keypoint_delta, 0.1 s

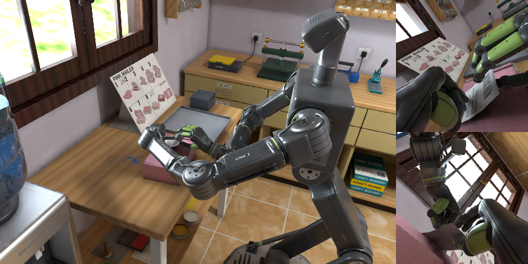R -44 697 1093, -86 29 43, -33 -94 -2, 15, tips 15 31 124, 22 61 125, 4 61 125, -13 62 122, -27 64 109. L -111 727 1110, 8 89 44, 5 44 -90, 0, tips 21 -44 80, 18 -47 124, 6 -44 74, -10 -40 66, -22 -39 60. Base. Camera 1644, 3 52 86, 100 -5 0

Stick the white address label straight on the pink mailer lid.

R499500501499496499502504500t500500500i500500500m501500500r500500500l500500500 L502509500500500500500500500t500500500i500499501m500500500r500500500l500500501
